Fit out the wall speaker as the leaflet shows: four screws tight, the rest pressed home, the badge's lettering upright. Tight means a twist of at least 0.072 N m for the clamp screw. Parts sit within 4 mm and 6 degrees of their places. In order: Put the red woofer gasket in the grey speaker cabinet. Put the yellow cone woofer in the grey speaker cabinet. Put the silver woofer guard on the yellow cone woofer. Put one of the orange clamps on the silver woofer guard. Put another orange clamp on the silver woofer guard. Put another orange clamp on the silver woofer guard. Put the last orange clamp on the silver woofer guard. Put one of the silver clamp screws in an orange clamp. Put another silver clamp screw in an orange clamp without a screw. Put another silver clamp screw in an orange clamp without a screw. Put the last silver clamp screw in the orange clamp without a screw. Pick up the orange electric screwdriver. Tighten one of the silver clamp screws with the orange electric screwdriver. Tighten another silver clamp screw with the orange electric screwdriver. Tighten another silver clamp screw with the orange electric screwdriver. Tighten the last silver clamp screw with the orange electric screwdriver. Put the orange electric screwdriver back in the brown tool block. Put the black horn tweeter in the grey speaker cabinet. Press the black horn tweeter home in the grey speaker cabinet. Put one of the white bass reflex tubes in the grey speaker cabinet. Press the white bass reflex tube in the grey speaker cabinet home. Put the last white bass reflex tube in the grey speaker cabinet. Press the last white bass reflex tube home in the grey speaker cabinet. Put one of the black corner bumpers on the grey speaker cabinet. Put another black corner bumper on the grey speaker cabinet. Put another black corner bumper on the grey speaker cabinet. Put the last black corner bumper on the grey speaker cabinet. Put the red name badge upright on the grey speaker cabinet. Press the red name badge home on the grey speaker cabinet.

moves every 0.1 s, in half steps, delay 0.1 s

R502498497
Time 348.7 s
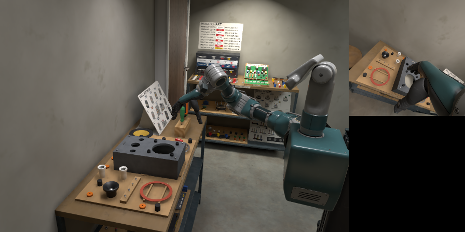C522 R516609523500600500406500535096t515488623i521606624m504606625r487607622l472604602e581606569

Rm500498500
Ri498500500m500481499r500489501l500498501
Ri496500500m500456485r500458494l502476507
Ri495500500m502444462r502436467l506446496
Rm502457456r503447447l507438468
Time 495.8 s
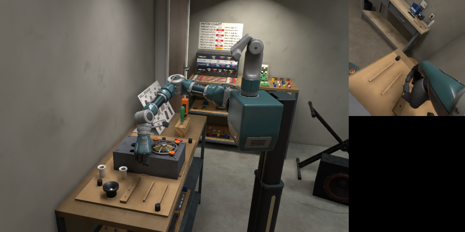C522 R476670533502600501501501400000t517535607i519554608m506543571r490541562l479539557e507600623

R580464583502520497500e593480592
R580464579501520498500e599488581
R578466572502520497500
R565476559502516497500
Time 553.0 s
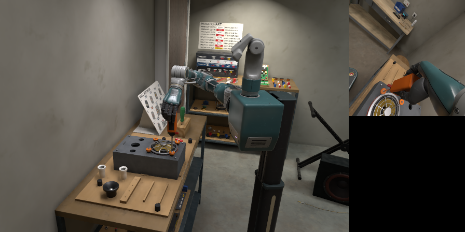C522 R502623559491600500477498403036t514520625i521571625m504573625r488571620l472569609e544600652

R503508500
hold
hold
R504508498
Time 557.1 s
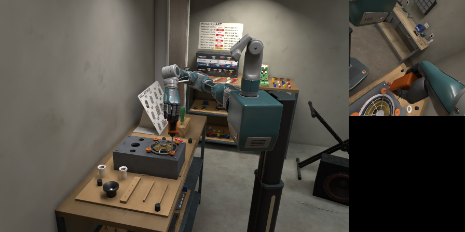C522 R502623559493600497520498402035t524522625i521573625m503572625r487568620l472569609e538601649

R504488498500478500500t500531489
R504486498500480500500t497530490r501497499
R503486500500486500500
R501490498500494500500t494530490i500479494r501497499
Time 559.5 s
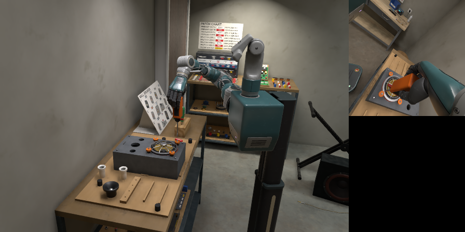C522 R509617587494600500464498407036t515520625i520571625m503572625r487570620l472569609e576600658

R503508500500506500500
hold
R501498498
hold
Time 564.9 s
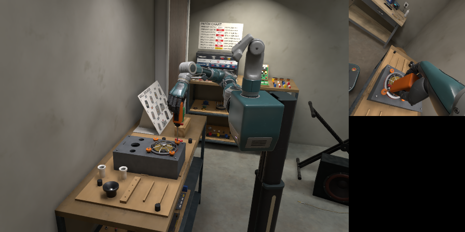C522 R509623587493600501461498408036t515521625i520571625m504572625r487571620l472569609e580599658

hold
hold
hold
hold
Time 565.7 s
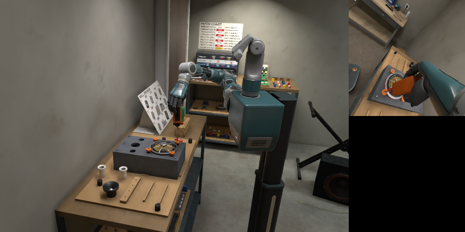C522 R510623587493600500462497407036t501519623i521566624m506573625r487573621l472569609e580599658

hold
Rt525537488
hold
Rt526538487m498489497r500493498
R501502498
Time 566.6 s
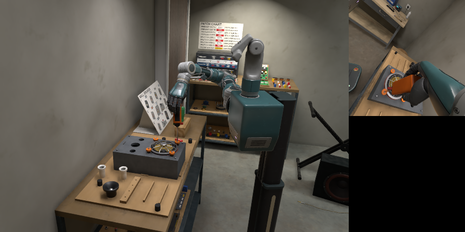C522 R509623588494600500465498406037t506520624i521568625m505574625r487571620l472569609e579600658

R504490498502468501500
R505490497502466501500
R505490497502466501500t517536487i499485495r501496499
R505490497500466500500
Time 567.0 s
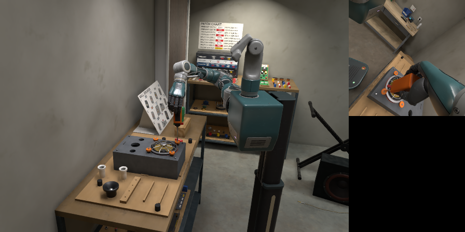C522 R509623588494600499489498401037t516521624i521571625m504574626r487568620l472569609e574600658

R504490498500466500500t511534488i499482495m499489497r501497499
R504490498499466502500t507533489i499480495
R504488498500470503500t504531489r501498500
R504486498500474500500t500530489i499478494
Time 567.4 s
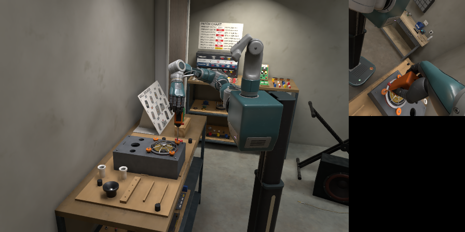C522 R509623588494600497514498401035t526523624i521574625m503572625r487565619l472569609e567600657

R504484498500478500500t497530490
R502488497501484498500t493529491r501498500
R501492498t492529491
R503492500t491529490m501492497
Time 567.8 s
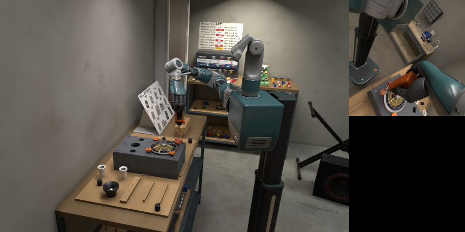C522 R510620588495600496531498405034t528524624i520574625m502571625r487564620l472569609e561600657

hold
Rt491530489r501497499
Rt491530489
Rt491531489i500480494
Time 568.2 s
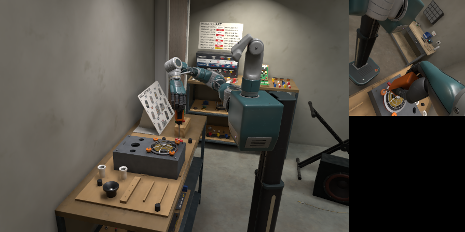C522 R510620588495600497530498405035t524522624i520573625m503571625r487565620l472569609e561600657

hold
Rt493533489i500481495
R502490497500504500500
R504480495500510500500
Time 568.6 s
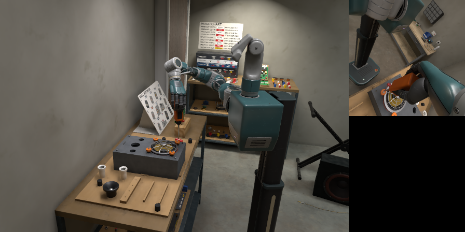C522 R510620588495600497530498405036t520521625i520572625m503572625r487567621l472569609e561600657

R503462500499522502500t495533489i500482495r502494498
R503442505500536503500
R504430514500548503500
R508432522500552500500
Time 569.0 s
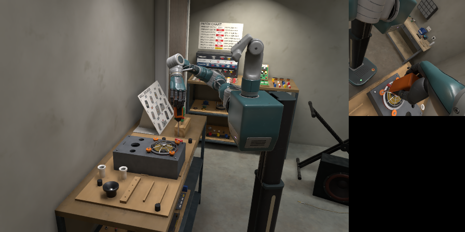C522 R510613588494600497517498401036t517521625i521571625m503572625r487569621l472569609e563599657

R508440532500554500500
R506448541500554500500t496533489i499483495m501490497r501494498
R506460551500554500500
R509472563500554500500
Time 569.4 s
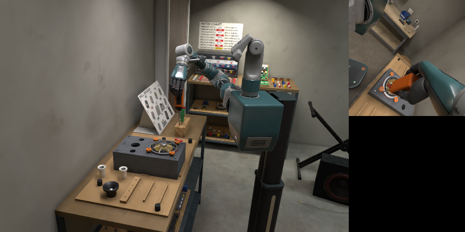C522 R510601595493600500480498402036t516521625i521571625m503573625r487569621l472569609e570599658

R513482574502554501500
R514490582502554501500
R512496586502554501500
R512500588502554501500
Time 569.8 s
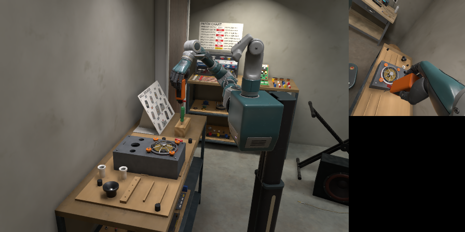C522 R512598610493600502445498417036t514521625i520571625m504573626r487570621l472569609e583600657

R511500590502554501500
R508500593502554501500
R505502593502554501500
R507502592502554501500
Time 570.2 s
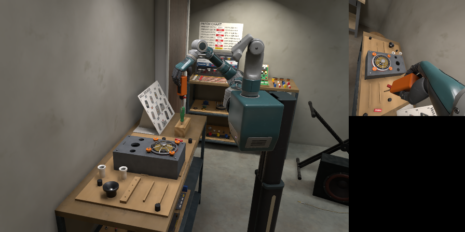C522 R514598629494600505418498443036t514521625i520571625m504573626r487570621l472569609e597600655

R509502589502554501500
R509500589502554501500
R509500589502554501500
R509500589503554500500
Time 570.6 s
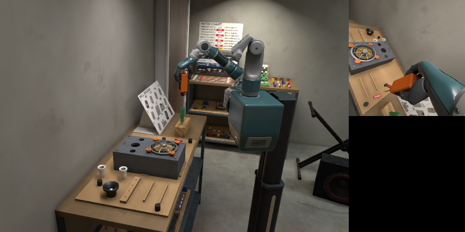C522 R516599648496600507403497478036t513521625i520571625m504573626r487570621l472569609e607599652

R507500587503554500500t500533489i500484496r502493498
R506498586502554501500
R506498589502556501500e470534515
R507498592503554500500
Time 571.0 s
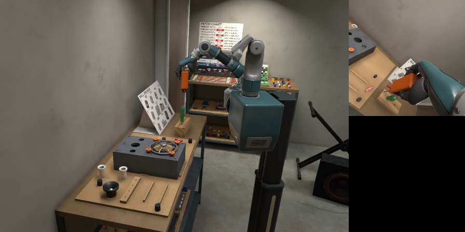C522 R518600666499600508401497515036t514521624i521571625m504573626r487571621l472569609e611595650

R502498591503554500500
R505500588501554498500
R505502581503554500500
R507510575503554500500t501533489r501493498
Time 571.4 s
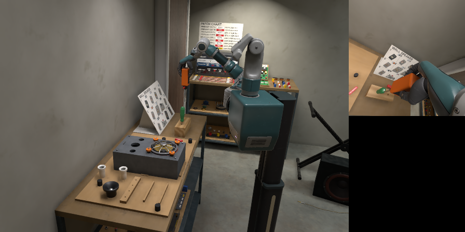C522 R520600685502600508414497551036t513520624i521571625m504573626r487571621l472569609e606598652

R505522568503554500500
R504532559503554500500
R499542550501554498500
R498552542501554498500e477496507
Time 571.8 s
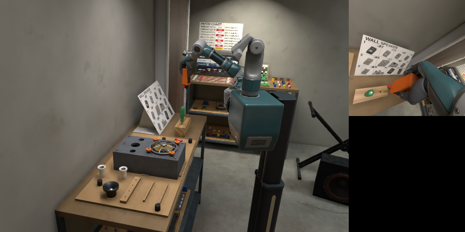C522 R521604700505600508439497579036t514521624i521571625m504573626r487571621l472569609e604595653

R496562530501554498500e473504509
R498570519503554500500t502533489e477502507
R498576509503554500500
R500584503501554498500
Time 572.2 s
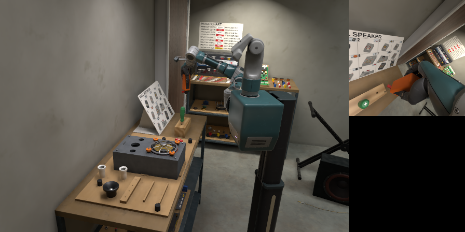C522 R521617707508600505473497596036t514521625i521571625m504573626r487570621l472569609e600595654

R500582500500552500500
R501574498500544500500
R501554498500534500500
R502534497501522498500
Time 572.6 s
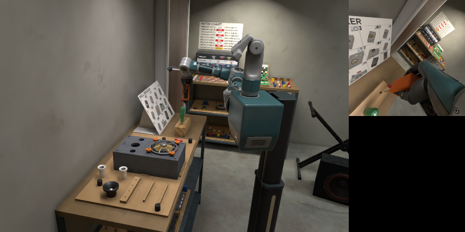C522 R521634708509600502507497600036t514521625i521571625m504573626r487570620l472569609e595595655

R502516497501512498500
R502504497500506500500
hold
R500494497500500500500
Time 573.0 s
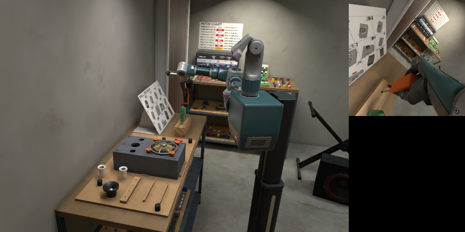C522 R522639708510599502519496598036t514521625i521571625m504573626r487570620l472569609e592595656

hold
hold
R497500498
R492504497
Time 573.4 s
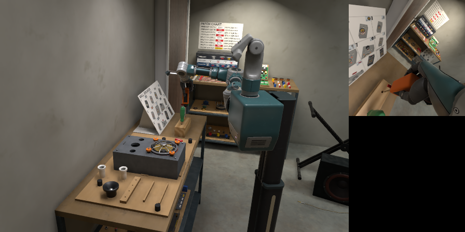C522 R521639708510599502519496598036t514521625i521571625m504573626r487570620l472569609e592595656

R492510497t503533489
R497514498
R502514497
R502510497
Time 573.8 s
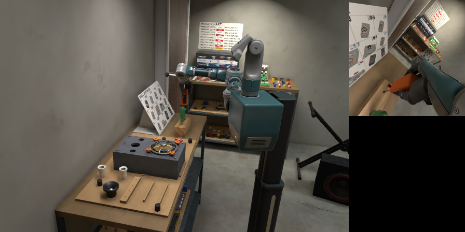C522 R520642708510599502519496598036t516521625i521571625m504573626r487570620l472569609e591595656

hold
hold
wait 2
R501506496
R501518496
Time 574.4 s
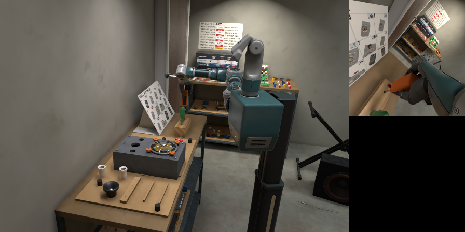C522 R520643708510599502519496598036t516521625i521571625m504573626r487570620l472569609e591595656

R500532497t500533489i499483495
R501540498
R501544498
R501542498
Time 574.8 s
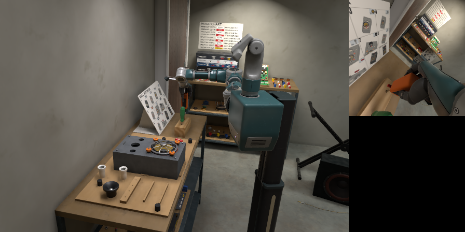C522 R520649708510599502519496598036t516521625i521571625m504573626r487569620l472569609e591595656

R500530497
R501518496
R501508496
R500504497
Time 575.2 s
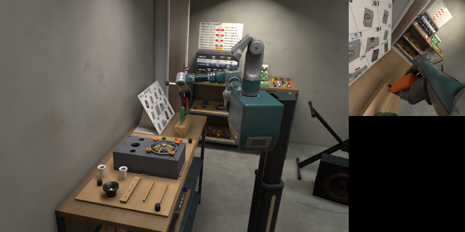C522 R520656708510599502519496598036t516521625i521571625m504573625r487570620l472569609e590595656

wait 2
R500500497t499517496i499491498m500495498r501497499
Rt501500500i500499500m500499500r500499500
Rt500499500i500501500m500501500r500501500l500501500
Rt500499500i500502500m500502500r500502500l500502500
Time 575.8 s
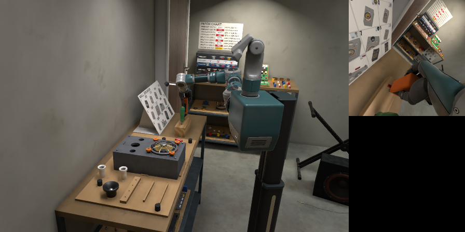C522 R520657708510599502519496598038t515519625i520571625m504573625r487570620l472569609e590595656

Rt500499500i500503500m500503500r500503500l500503500
Rt500499500i500503500m500503500r500503500l500504500
Rt500492499i500508500m500508500r500509501l500510500
R501498498t500489499i500513500m500512500r501516501l500517500
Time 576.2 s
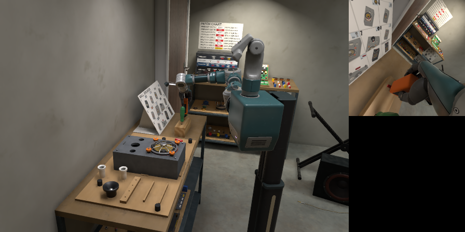C522 R520657708510599502519496598043t515517625i521574625m504576625r487573620l472572609e590595656

Rt500488500i500514501m500513500r500516501l500517499
Ri500509500m500508500r500510500
hold
hold
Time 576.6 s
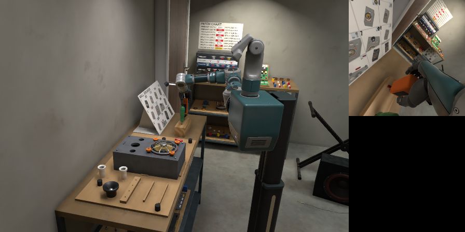C522 R520657708510599502518496598069t515505624i521589626m503589626r487589622l472590609e590595656

hold
Rt500501500
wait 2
R500488497
R500474497e503508500
R501452498
R503436500
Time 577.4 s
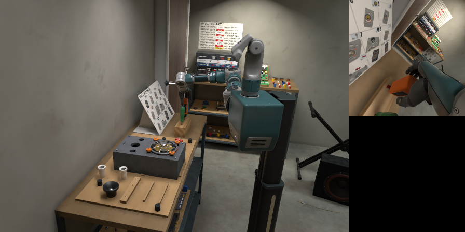C522 R520653708510599502518496598070t515504625i521590625m503590626r487590621l472591608e590596656

R504432498
R502440497
R501458496
R500474497
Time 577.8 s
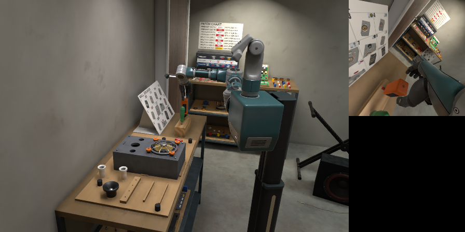C522 R520642708510599502518496598070t515504625i521590625m503590626r487590621l472591608e591595656

hold
hold
hold
R502498497
hold
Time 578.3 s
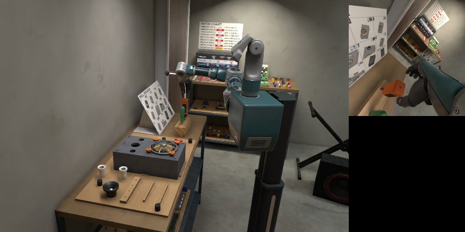C522 R520639708510599502519496598070t515504625i521590625m503590626r487590621l472591608e591595656

Rt500498500i501502501m501501500r500498500
Rt500493500i501507501m501505500r500484497l501493502
Rt500488499i502510500m502511500r501458479l504468499
Rt500486499i502513499m502514500r502455459l507448479
Rt500490498i502510498m502512499r503467453l505456456
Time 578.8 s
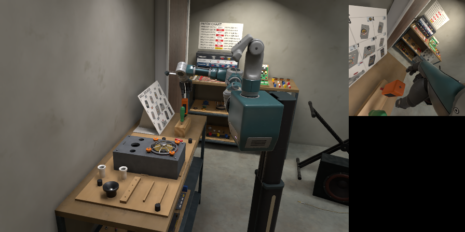C522 R520639708510599502519496598087t515496624i522598626m505597626r487560611l474571611e591595656

Ri501506499r502489468l503480454
Rm500503500l500498472
Rt500499500l500503490
Rr500500498l500501497
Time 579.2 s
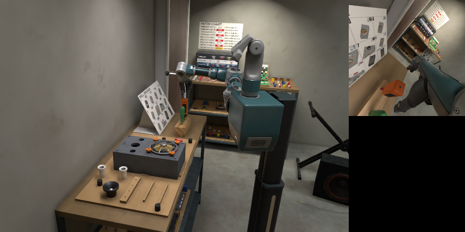C522 R520639708510599502519496598096t515488623i523606624m506607625r490540570l479538562e591595656

Rr500500498
Rr500500496l501500499
Rr500500498
Rr500500498
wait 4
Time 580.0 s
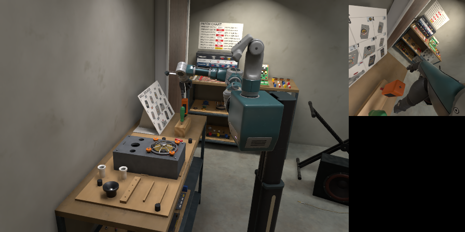C522 R520639708510599502519496598096t515488623i523606624m506607626r490540566l479539560e591595656

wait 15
R493502487500498500500t500507501i500495501m500497499
R482504471500496500500i500493501m500495499
R465508444500494500500t500505501m500495500
R453512424499492502500t500503501m500498501
R442516409499488502500t500500501m500497500
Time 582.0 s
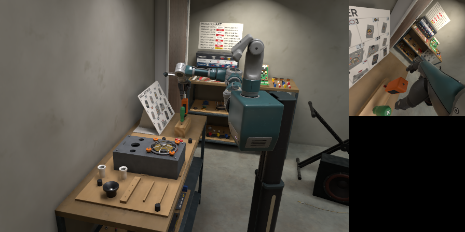C522 R517640703510599502516496599092t515494624i523599625m506602625r490540566l479539560e589595656

R439518406499488502500m500498500
R439518403499488502500
R437518402499488502500
R437518402499488502500
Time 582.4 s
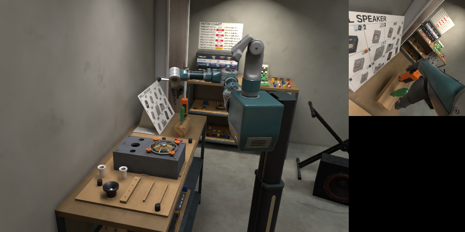C522 R504644685509600502509497600090t515494625i523599625m506600625r490540566l479539560e582597657

R436518404499488502500
R439516403499488502500
R440514402499488502500
R441514400499488502500
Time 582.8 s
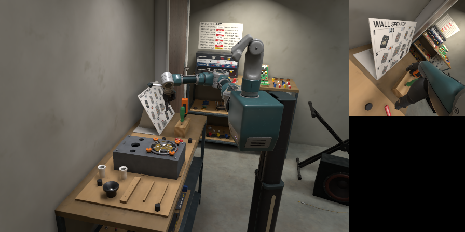C522 R491647666508600503500497600090t515494625i523599625m506600625r490540566l479539560e569600658

R443516401499486502500e423518488
R443516401499486502500e421516481
R440516402500488503500e417514476
R438516400499488502500
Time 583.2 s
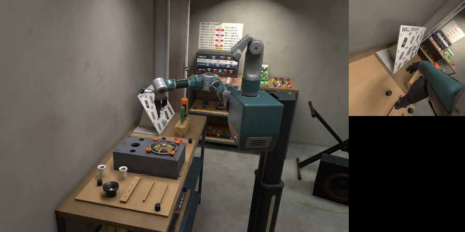C522 R479651647507600503491498600090t515494625i523599625m506600625r490540566l479539560e554604655

R437516399499488502500
R441514397499488502500
R448514395500488503500
R456514391499488502500e424516451
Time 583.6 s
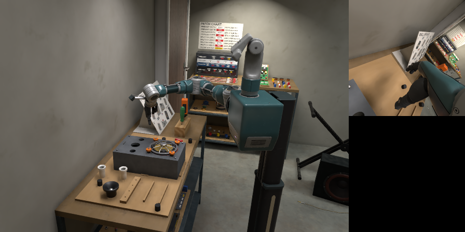C522 R466654627505600503483498599090t515494625i523599625m506600625r490540566l479539560e536608648

R461516388499488502500e427506447
R466516389499486502500e431484448
R471518388499486502500e434470445
R473518389498488503500e436466439
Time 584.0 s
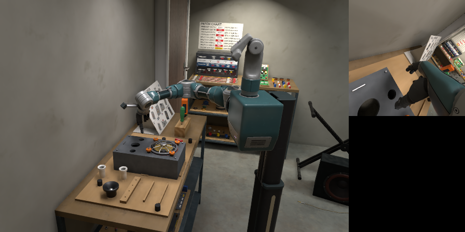C522 R457658605505600503474498597090t515494625i523599625m506600625r490540566l479539560e520609637

R472518386498488503500
R474520388499488502500e435470424
R478522386499488502500e442478419
R477514387499488502500e449488419
